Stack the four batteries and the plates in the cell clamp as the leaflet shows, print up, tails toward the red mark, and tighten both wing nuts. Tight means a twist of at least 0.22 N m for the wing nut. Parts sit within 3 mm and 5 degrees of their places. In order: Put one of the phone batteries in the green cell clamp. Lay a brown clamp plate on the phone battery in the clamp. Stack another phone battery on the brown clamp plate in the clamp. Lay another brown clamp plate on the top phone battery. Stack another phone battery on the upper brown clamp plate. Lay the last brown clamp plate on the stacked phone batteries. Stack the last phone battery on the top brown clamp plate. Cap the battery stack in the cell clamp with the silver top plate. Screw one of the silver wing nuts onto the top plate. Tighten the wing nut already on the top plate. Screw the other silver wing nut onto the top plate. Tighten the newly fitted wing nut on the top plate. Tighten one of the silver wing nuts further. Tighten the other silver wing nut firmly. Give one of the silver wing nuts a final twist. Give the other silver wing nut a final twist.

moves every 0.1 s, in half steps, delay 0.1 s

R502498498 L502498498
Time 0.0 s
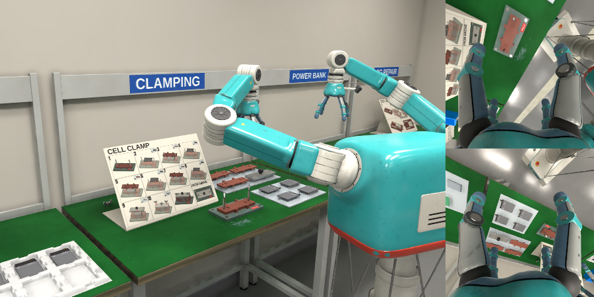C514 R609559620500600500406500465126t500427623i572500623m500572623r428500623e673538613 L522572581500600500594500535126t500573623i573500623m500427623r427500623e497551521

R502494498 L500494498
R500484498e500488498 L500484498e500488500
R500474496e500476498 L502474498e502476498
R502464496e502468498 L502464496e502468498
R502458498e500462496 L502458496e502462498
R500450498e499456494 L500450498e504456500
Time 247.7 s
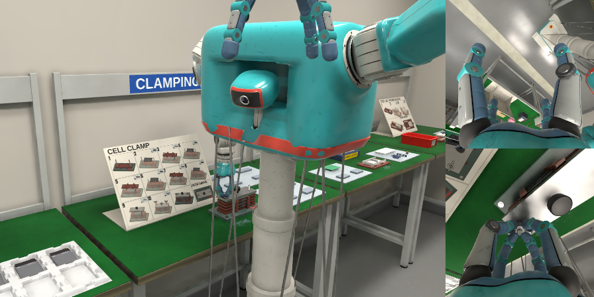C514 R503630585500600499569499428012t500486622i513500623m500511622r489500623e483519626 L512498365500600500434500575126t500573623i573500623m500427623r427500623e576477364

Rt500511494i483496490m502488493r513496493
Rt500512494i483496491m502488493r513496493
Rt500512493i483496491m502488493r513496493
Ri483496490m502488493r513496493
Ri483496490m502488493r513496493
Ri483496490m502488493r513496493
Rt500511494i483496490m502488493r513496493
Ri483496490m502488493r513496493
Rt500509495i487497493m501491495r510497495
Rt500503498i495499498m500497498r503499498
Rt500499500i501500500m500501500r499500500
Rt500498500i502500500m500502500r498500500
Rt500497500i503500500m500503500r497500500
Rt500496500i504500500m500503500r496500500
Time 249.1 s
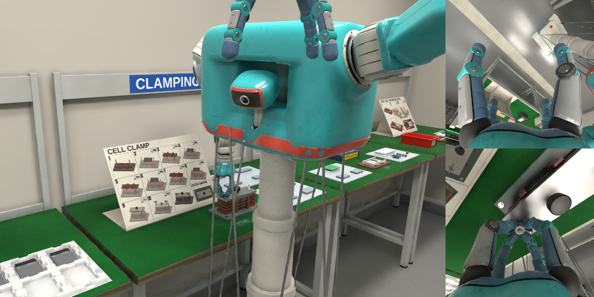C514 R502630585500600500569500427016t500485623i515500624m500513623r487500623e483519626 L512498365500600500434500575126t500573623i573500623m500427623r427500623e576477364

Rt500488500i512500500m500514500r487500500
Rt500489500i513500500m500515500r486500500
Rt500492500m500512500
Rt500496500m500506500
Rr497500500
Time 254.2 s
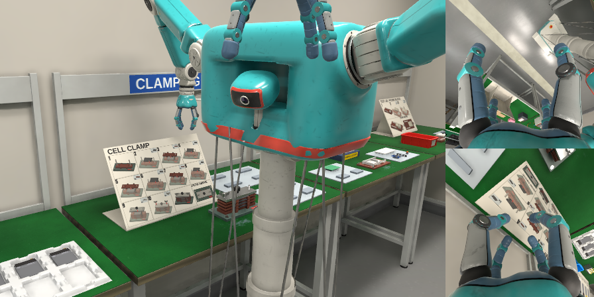C514 R463573626500600500432500427046t500470623i530500624m500530623r471500623e444457595 L512498365500600500434500575126t500573623i573500623m500427623r427500623e576477364

R442492560500464500500
R450498556500464500500
R455508551500464500500
R459530547500462500500
R462550542500462500500
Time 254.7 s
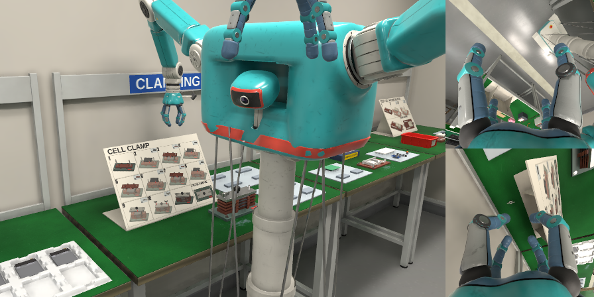C514 R448574641500600500461500408046t500470623i530500624m500530623r471500623e441462597 L512498364500600500434500575126t500573623i573500623m500427623r427500623e576477364

R470568537500464502500
R477580531500466502500
R486582520500474500500
R493582511502486500500
R496586504502494500500
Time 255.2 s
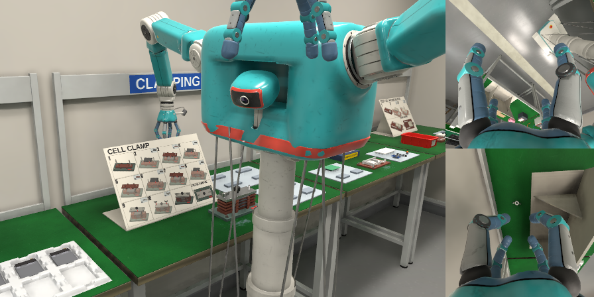C514 R441595649500600500490500401046t500470623i530500624m500530623r471500623e439481607 L512498365500600500434500575126t500573623i573500623m500427623r427500623e576477364

R498590502
R498580500
R500558500
R500528500
R500508500
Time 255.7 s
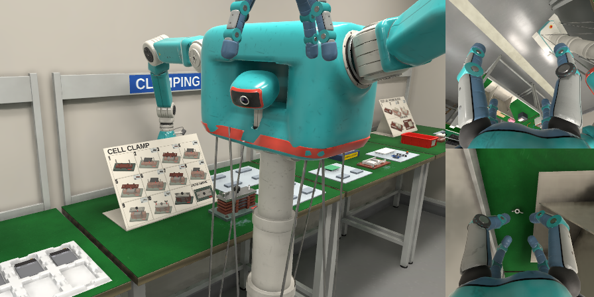C514 R441616650500600500491500400046t500470623i530500624m500530623r471500623e440500611 L512498365500600500434500575126t500573623i573500623m500427623r427500623e576477364

hold
hold
hold
R496510500500504502500
R488528497500510502500
R483548494500516500500
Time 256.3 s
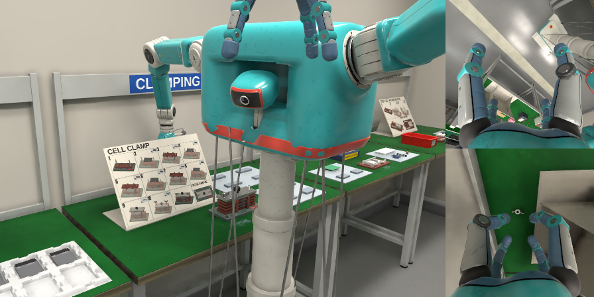C514 R440618650500600500490500401046t500470623i530500624m500530623r471500623e441503611 L512498364500600500434500575126t500573623i573500623m500427623r427500623e576477364

R481560494500520500500
R485566494500518500500
R487562495500514500500
R494552499500510500500
R498538498
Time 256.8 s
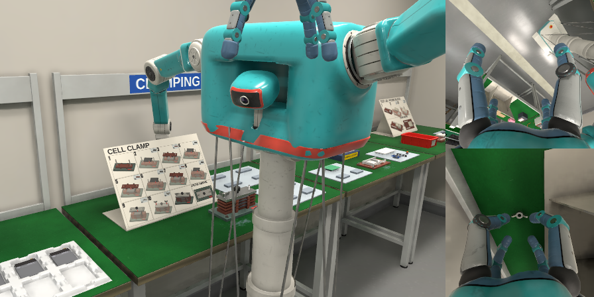C514 R436634648500600500474500403046t500470623i530500624m500530623r471500623e442519610 L512498365500600500434500575126t500573623i573500623m500427623r427500623e576477364

R500518500500502502500
R500504500
hold
hold
hold
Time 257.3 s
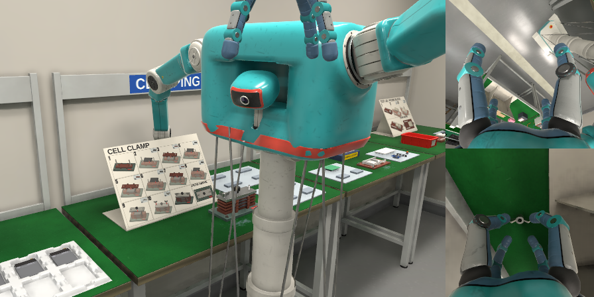C514 R435640648499600500472500404046t500470623i530500624m500530623r471500623e443526609 L512498365500600500434500575126t500573623i573500623m500427623r427500623e576477364

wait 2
R500502502
R500508502
R500516500
R498520500
R498522500
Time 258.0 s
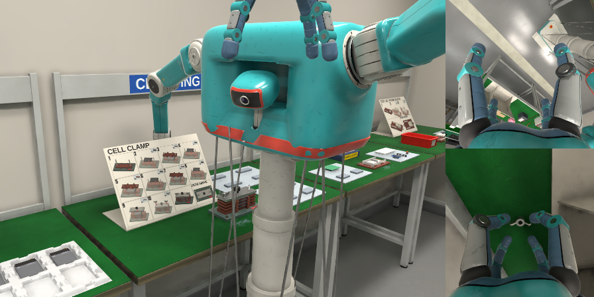C514 R435643648499600500472500404046t500470623i530500624m500530623r471500623e444529608 L512498365500600500434500575126t500573623i573500623m500427623r427500623e576477364

R498520500
R500516498
R500512500
hold
R502500500
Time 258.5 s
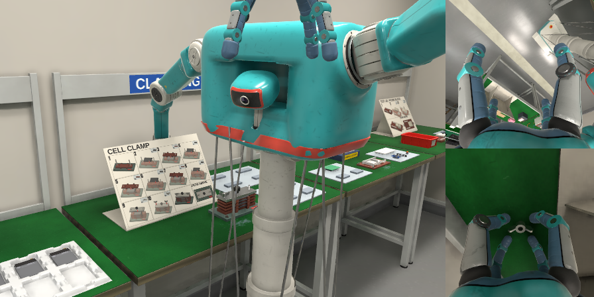C514 R435648648499600500472500404046t500470623i530500624m500530623r471500623e447536606 L512498365500600500434500575126t500573623i573500623m500427623r427500623e576477364

hold
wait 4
R502498502
R502500502t500503500i495500499m500496500r504500500
R502500502t500504500i494500499m500495500r505500500
Rt500504500i495500500m500495500
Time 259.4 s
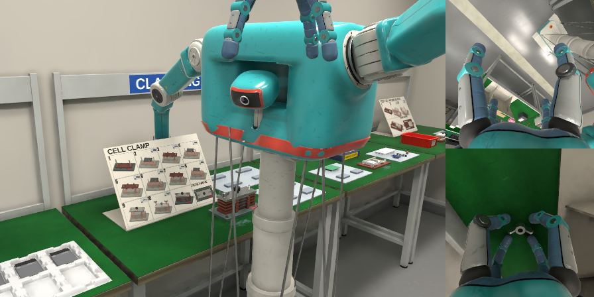C514 R435649648499600500472500404043t500472623i528500623m500528623r472500623e447537606 L512498365500600500434500575126t500573623i573500623m500427623r427500623e576477364

Rt500504500i496500500m500495500r505500500
Rt500504500i496500500m500495500r505500500
R500498500t500504500i495500500m500495500r505500500
Rt500504500i495500500m500495500r505500500
Rt500504500i495500500m500495500r505500500
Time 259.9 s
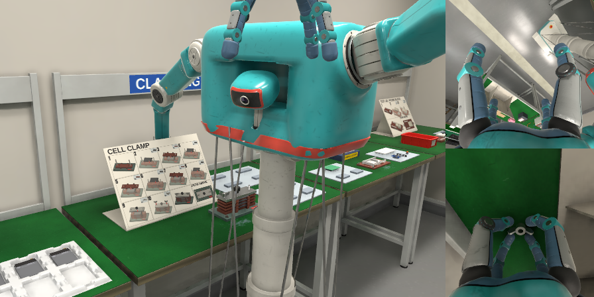C514 R435649648499600500472500404031t500478623i522500623m500522623r479500623e447537606 L512498365500600500434500575126t500573623i573500623m500427623r427500623e576477364

Rt500504500i495500500m500495500r505500500
Rt500504500i495500500m500495500r505500500
Rt500504500i495500500m500495500r505500500
Rt500504501i495500500m500494500r505500500
Rt500504501i494500500m500496500r505500500
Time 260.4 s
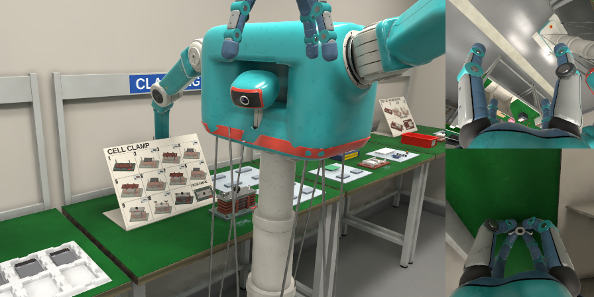C514 R435649648499600500472500404017t500484623i515500624m500515624r486500623e447537606 L512498365500600500434500575126t500573623i573500623m500427623r427500623e576477364

Rt500505500i500500499m500500499r501500499
Rt500502499i495500498m500495498r504500498
Rt500506496i488500494m500487494r511500494
Rt500510494i482500491m500481490r517500491
Rt500511493i481500489m500481489r518500490
Rt500511494
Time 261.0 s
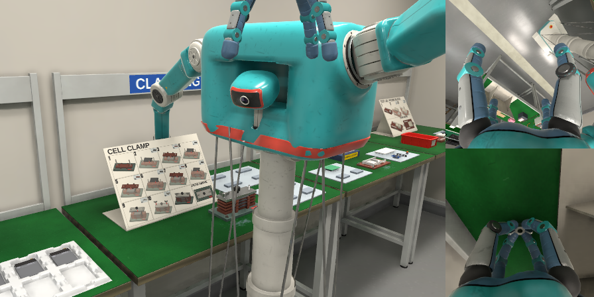C514 R435649648499600500472500404012t500487623i513500624m500512624r488500623e447537606 L512498365500600500434500575126t500573623i573500623m500427623r427500623e576477364

Ri482500490m500482490
hold
hold
R502490500
R502484500
R502472502
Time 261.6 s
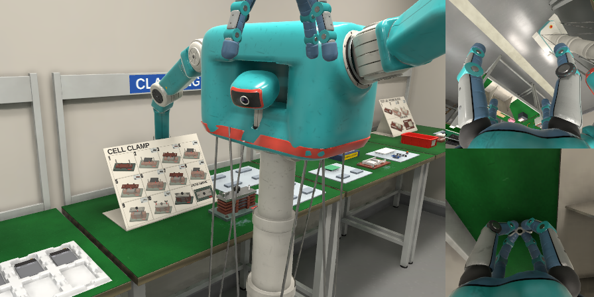C514 R435648648499600500472500404011t500488623i513500623m500512623r488500623e447536606 L512498365500600500434500575126t500573623i573500623m500427623r427500623e576477364

R502464502
R500474500
hold
R500496500
hold
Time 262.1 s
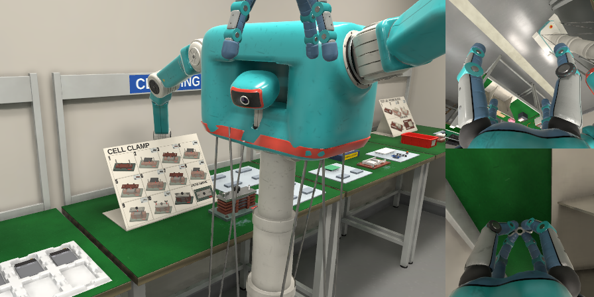C514 R436643648499600500472500404011t500488623i513500623m500512623r488500623e445529608 L512498365500600500434500575126t500573623i573500623m500427623r427500623e576477364

hold
hold
R504478502500498498500
R506454503500496498500
R511428507500494500500
R515408508500492500500e483410512
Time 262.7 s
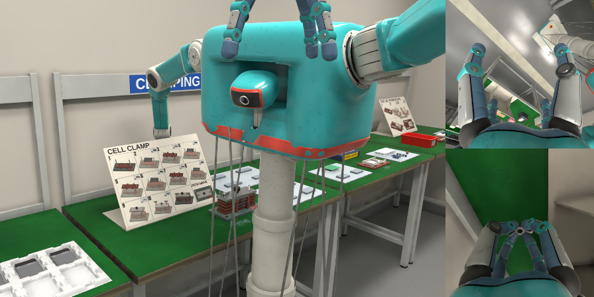C514 R436636649500600500474500403011t500488623i513500623m500512623r488500623e443524610 L511498365500600500434500575126t500573623i573500623m500427623r427500623e576477364

R515400512500490500500
R518406514498488498500
R524404518498488498500
R526402519500490500500
R528404519500490500500
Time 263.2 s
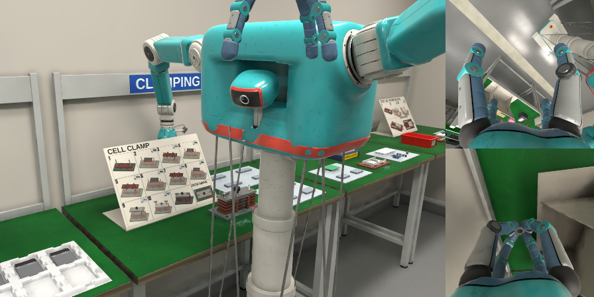C514 R442610653500600500484500401011t500488623i513500623m500512623r488500623e441499611 L511498365500600500434500575126t500573623i573500623m500427623r427500623e576477364

R532406517498488500500
R534412515498488500500
R537420512500488498500
R551426503500486498500
R564426493500484500500
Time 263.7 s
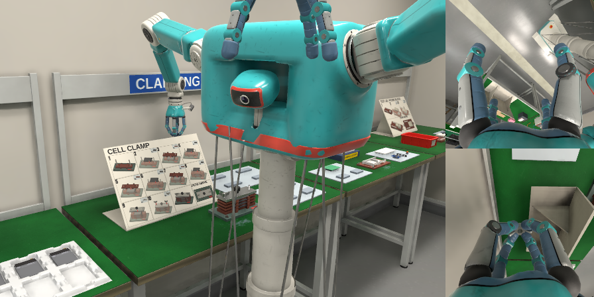C514 R451587656501600500495500400011t500488623i513500623m500512623r488500623e440482608 L512498365500600500434500575126t500573623i573500623m500427623r427500623e576477364

R572438480500482500500
R581450469500482500500
R583474463498484500500
R580496459498484500500
R582508457500484500500
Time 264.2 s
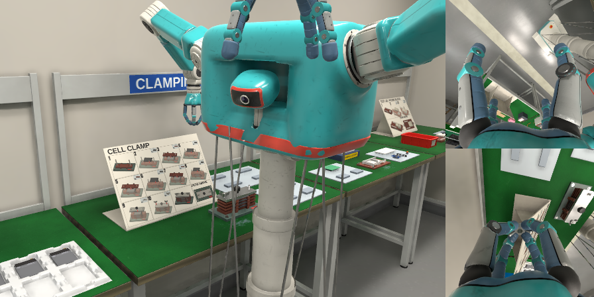C514 R470575650500600500510500400011t500488623i512500623m500512623r488500623e440473604 L512498364500600500434500575126t500573623i573500623m500427623r427500623e576477364

R585514453500484500500
R585516449500484498500
R579518449500484498500
R573530450500484500500
R565544453498486500500
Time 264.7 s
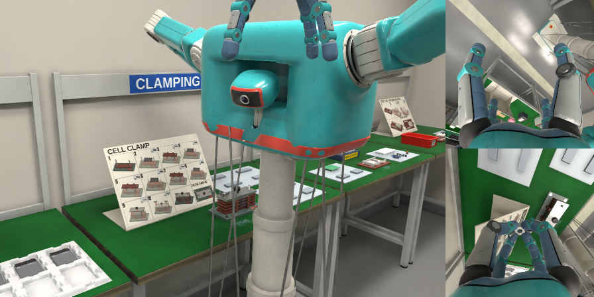C514 R494580635501600500526500403011t500488623i512500623m500512623r488500623e443480609 L512498364500600500434500575126t500573623i573500623m500427623r427500623e576477364

R561554453498486500500e521578530
R560560455500484500500
R557562454500484500500
R557560454500486500500
R555560450500486500500
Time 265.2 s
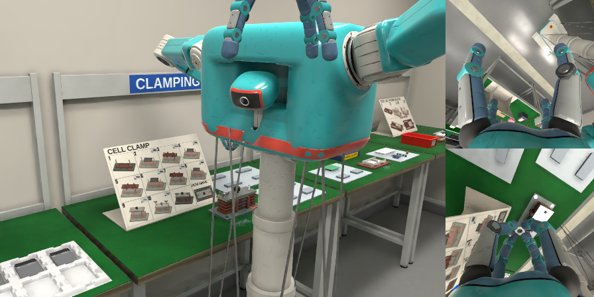C514 R511596622500600500539500408011t500488623i512500623m500512623r488500623e449501617 L512498365500600500434500575126t500573623i573500623m500427623r427500623e576477364

R555556446500486500500
R553556446500486500500
R549554453500488500500
R537548466500492500500
R522538478
